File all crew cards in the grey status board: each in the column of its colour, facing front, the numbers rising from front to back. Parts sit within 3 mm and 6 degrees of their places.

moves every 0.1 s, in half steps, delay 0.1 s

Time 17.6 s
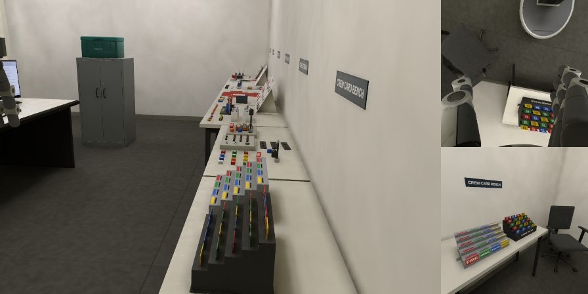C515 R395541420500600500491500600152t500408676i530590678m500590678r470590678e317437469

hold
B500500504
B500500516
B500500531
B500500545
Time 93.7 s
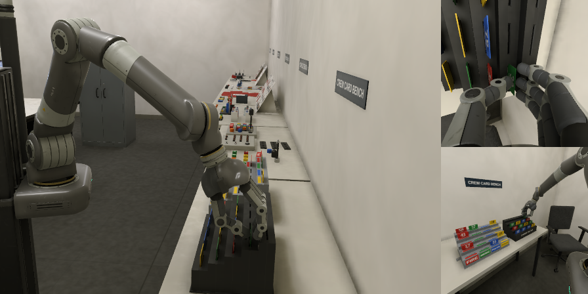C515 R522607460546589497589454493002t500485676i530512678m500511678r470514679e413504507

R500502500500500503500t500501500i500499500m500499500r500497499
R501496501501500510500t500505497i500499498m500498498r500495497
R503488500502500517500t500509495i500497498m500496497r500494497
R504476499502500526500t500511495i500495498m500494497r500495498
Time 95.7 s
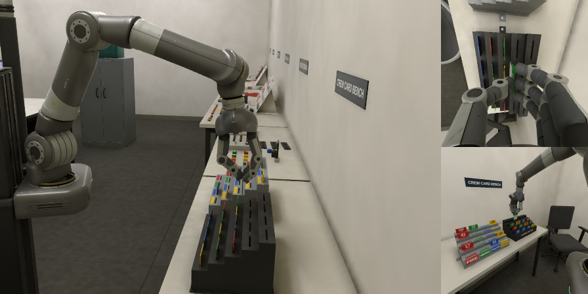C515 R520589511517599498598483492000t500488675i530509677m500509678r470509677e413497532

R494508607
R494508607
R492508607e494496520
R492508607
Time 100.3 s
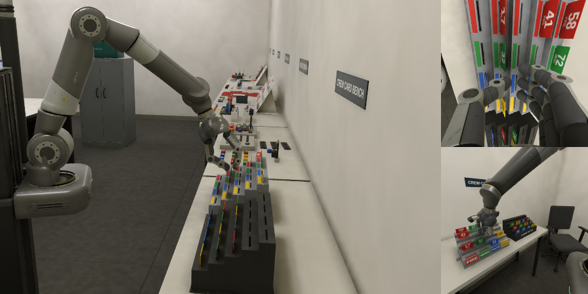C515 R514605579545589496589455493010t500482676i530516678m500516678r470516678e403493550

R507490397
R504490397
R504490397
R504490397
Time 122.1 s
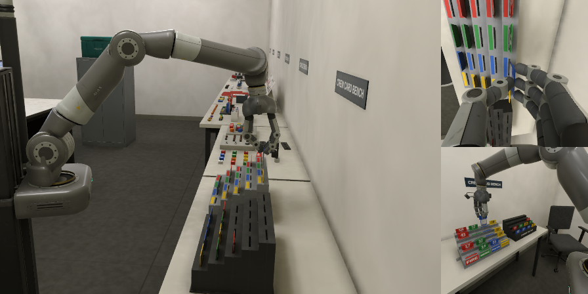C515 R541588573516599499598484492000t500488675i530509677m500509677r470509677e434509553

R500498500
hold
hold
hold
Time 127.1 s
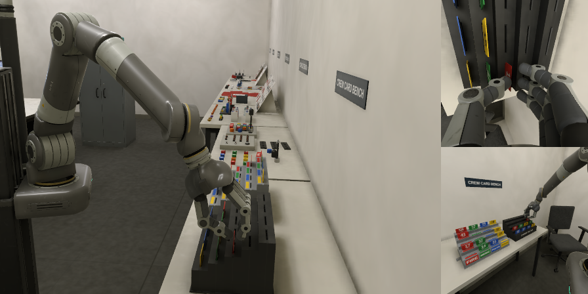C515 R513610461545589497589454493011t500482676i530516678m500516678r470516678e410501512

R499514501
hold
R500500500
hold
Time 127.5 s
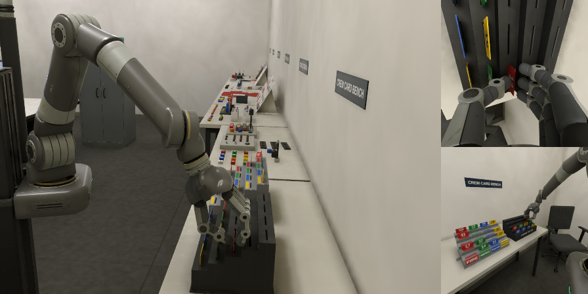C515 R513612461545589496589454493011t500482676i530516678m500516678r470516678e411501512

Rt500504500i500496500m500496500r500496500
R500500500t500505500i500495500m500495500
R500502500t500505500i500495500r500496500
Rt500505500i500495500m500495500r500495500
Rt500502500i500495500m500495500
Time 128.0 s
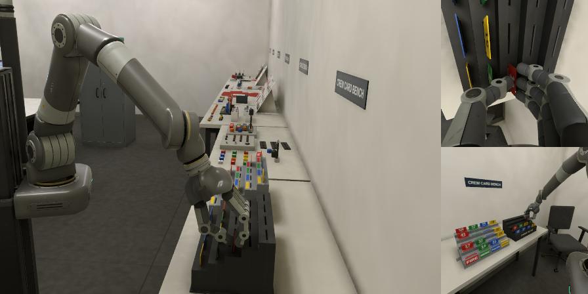C515 R513613461545589496589454493002t500486676i530511678m500512678r470512678e411501512

Rt500499500i500499500m500495500r500495500
R500498500500500503500t500504498i500499499m500499499r500499499
R503492500500500508500t500509496i500497498m500498498r500498498
R506486500501498516500t500513495i500495498m500497498r500497498
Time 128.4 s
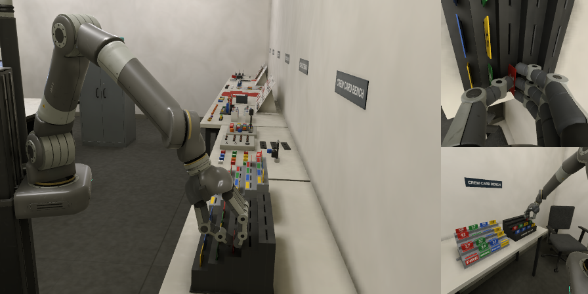C515 R513612461543590496590457493000t500487676i530510678m500510678r470510678e412501512

R504476502502498526500t500512495m500495498r500496498
R506468500502500531500i500494498
R507460499502502531500r500495499
R506456500501500527500
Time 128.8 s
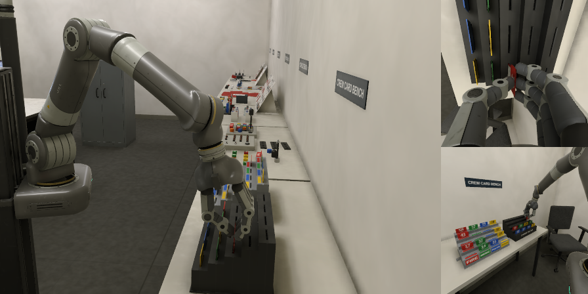C515 R513605461523597498597476493000t500489675i530509678m500509678r470510677e420505514

R503450500501500516500m500495498r500495498
R500446506
R496454528
R497470555
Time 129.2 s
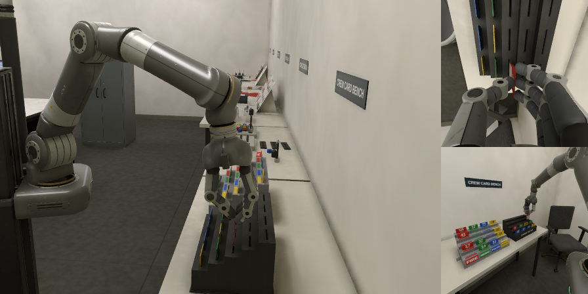C515 R513595463517599499598483492000t500489675i530509678m500509677r470509677e420504516

R496484583
R496490600
R494494607
R496498609
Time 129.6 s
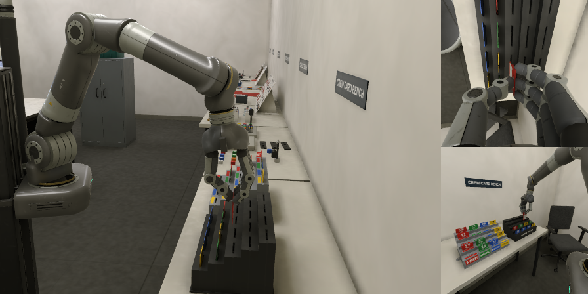C515 R512592484517599498598483492000t500489675i530509678m500509677r470509677e414498526

R496500609
R494500607
R494500607
R494502607
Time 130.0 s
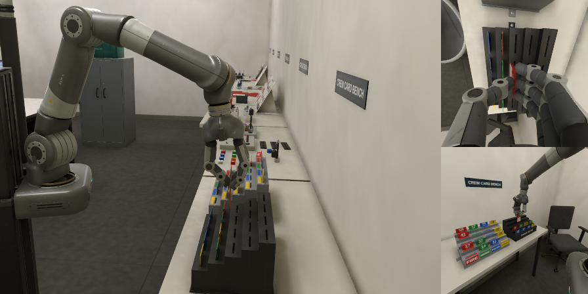C515 R511592508517599498598483492000t500489675i530509678m500509677r470509677e408495534

R496500609
R496500609
R494500607
R494502607
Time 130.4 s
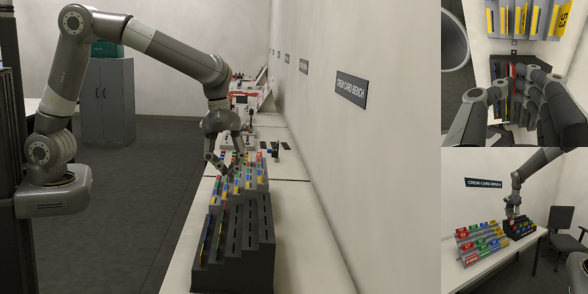C515 R510592532517599498598483492000t500489675i530509678m500509677r470509677e405493540

R494500607
R496500609
R496500609
R494500607
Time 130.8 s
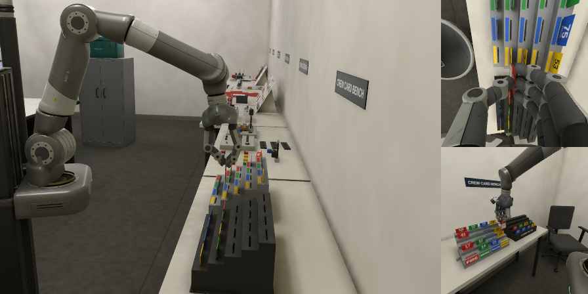C515 R509593557517599498598483492000t500489675i530509678m500509677r470509677e405493545

R494500607
R494500607
R496502609
R496502609
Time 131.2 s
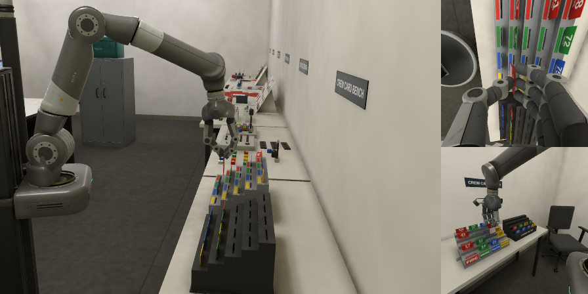C515 R508593581517599498598483492000t500489675i530509678m500509677r470509677e407494551

R494504607
R494510605
R496524600
R496540589e536522529
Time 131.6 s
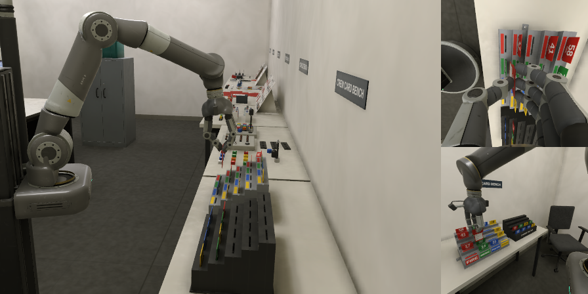C515 R507596604517599498598483492000t500489675i530509678m500509677r470509677e414498559

R497552561
R499556534
R498544513
R498528504
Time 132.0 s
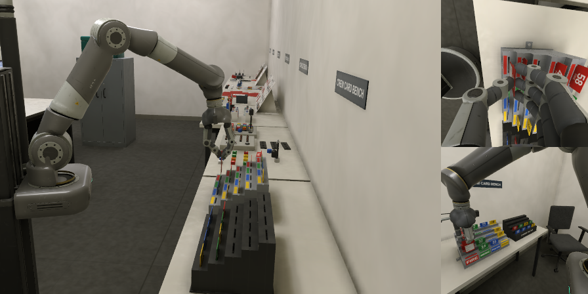C515 R506607614516599498598483492000t500489675i530509678m500509677r470509677e419502563

R500514500
hold
hold
R499498499
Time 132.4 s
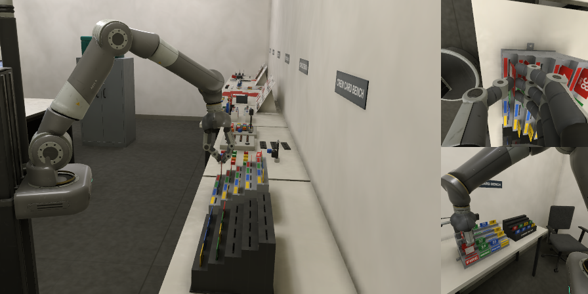C515 R506609614517599499598483492000t500489675i530509678m500509677r470509677e420502563

R499500499
R500508500500502500500
R500518503
R499526501500502497500
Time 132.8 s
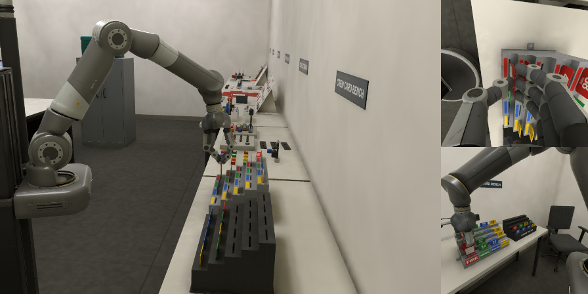C515 R506611614517599499598483492000t500489675i530509678m500509677r470509677e420502563

R499528499499502493500
R499530499499500484500
R497532500498498477500
R494530500496498473500
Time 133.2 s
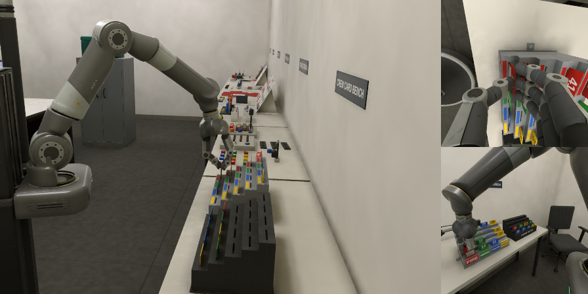C515 R506617614527596497596473492000t500489675i530509678m500509677r470509677e418501565

R496526498498500472500
R496522498499500476500
R497516500498498480500
R499510501
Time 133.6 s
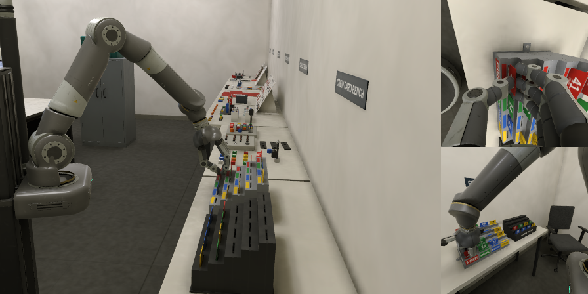C515 R506622614544590496590456493000t500489675i530509678m500510678r470510677e413500569

R500504500499500496500
hold
hold
R500498500t500508497i500495498m500496498r500496499
Rt500503499i500498499m500498499r500499499
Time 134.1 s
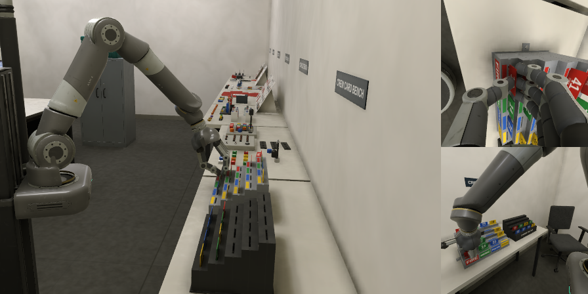C515 R505623614545589496589455493000t500489675i530510678m500510678r470510678e412500570

R500496500t500499500i500501500m500501500r500501500
R500494500t500498500i500502500m500502500r500502500
R500488500t500497500i500503500m500503500r500503500
R500478497t500496500i500504500m500504500r500504500
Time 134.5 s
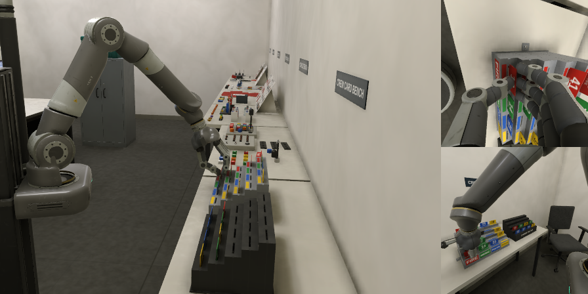C515 R505622614545589496589455493002t500487676i530512679m500512678r470512678e412499569

R500462483t500495500i500505500m500504500r500504500
R501454463
R502460432
R502470407
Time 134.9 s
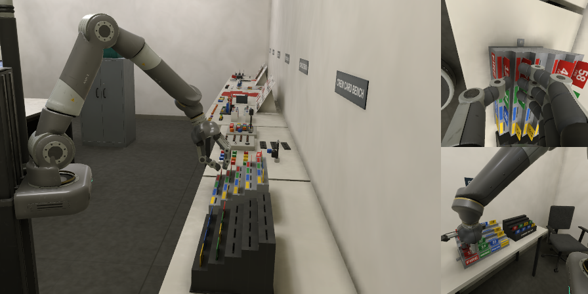C515 R506613608546589496589454493010t500482676i530516678m500516678r470516678e406496563

R504480394
R503488393
R501492391
R501492391
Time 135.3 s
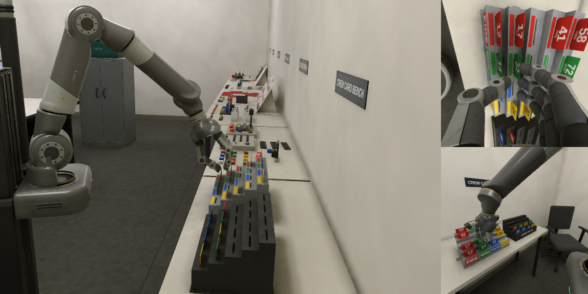C515 R506609585546589496589454493011t500482676i530517679m500516678r470516678e399492553

R504492391
R504492391
R501492391
R501492391
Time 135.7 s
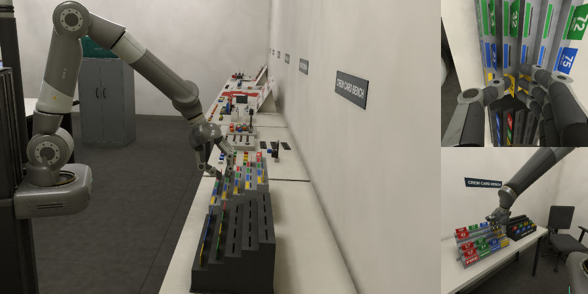C515 R507608560545589496589454493011t500482676i530517679m500516678r470516678e395490547

R503492393
R503494393
R503496390500500500500
R504500394
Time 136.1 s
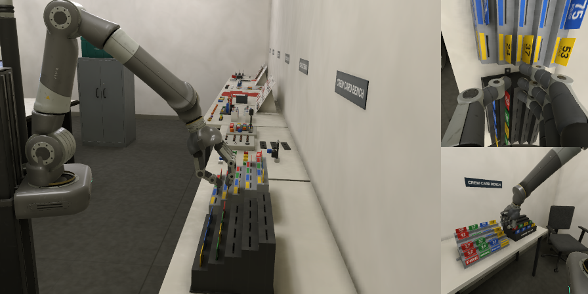C515 R507606536545589496589454493011t500482676i530517679m500516678r470516678e394490542

R504512414
R500524436
R500534465
R500540489
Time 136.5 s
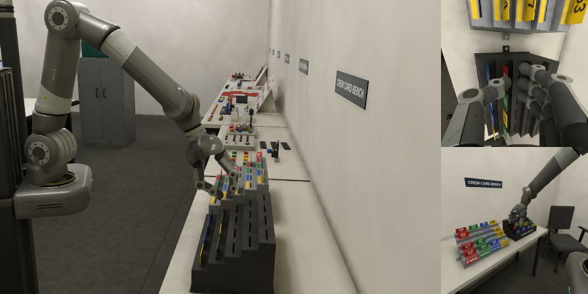C515 R508610519545589497589454493011t500482676i530517679m500516678r470516678e398491539

R500538500
R499528501
R499514501
R500504500
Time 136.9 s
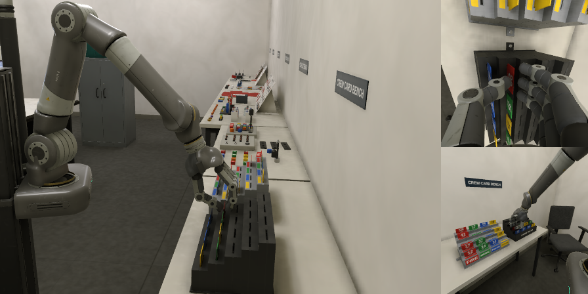C515 R508617518545589496589455493011t500482676i530517679m500516678r470516678e402492538

hold
hold
R500502500t500504500i500495500m500496500r500496500
Ri500494499m500495500r500495500
R500502500t500504500i500494499m500495500r500495500
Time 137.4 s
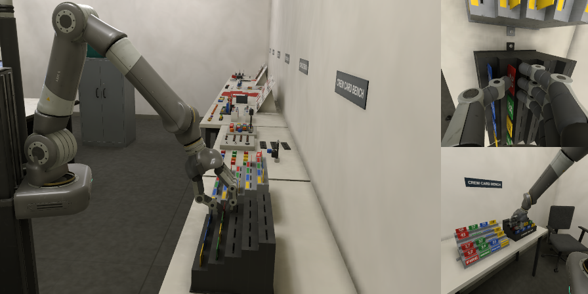C515 R508617518546589496589454493007t500484676i530515679m500514678r470514678e402493538

Rt500505500i500494499m500494500r500495500
Ri500495500m500494499r500495500
R500502500500500503500t500501500i500499500m500496499r500499500
R500496500501500510500t500504498i500499499m500496498r500499499
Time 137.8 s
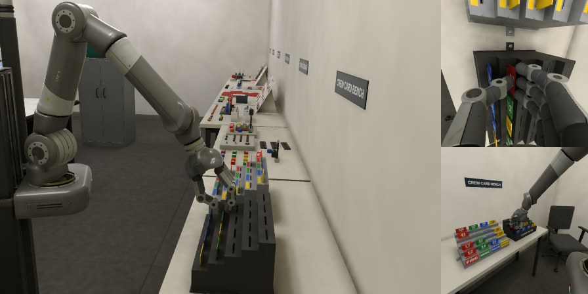C515 R508617518545589496589455493001t500486676i530510678m500511679r470510679e402493538

R503486500502500517500t500508496i500497498m500496498r500497498
R506476500502500526500t500511495i500495498m500495498r500495498
R507470499502500531500i500495498r500495498
R507462499502500531500i500495498m500495498r500494498
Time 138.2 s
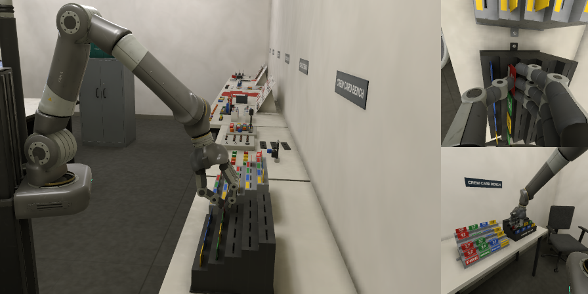C515 R508613518529596498595471493000t500488675i530509677m500509678r470509678e407494538

R504454499502500526500i500495498
R503448500501500516500
R500446506r500496498
R505456526
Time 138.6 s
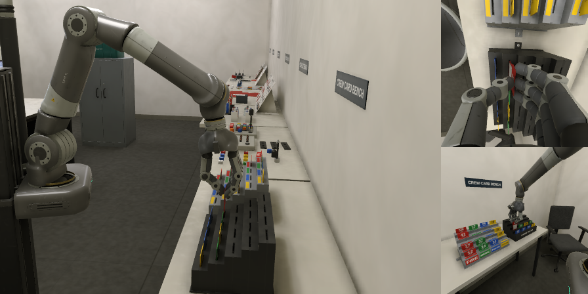C515 R508602519517599499598483492000t500488675i530509677m500509677r470508677e408494539

R509468550
R515480577
R517486594
R517490602
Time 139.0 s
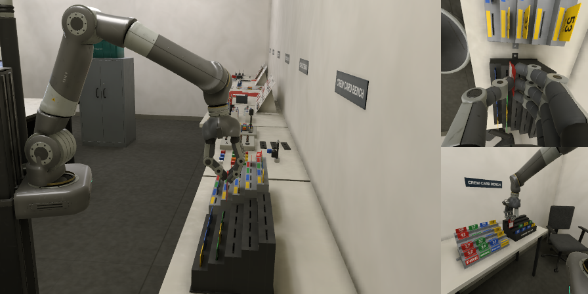C515 R511597534516599499598484492000t500488675i530509677m500509677r470508677e407494542

R519494604
R517496602
R519496604
R519496604
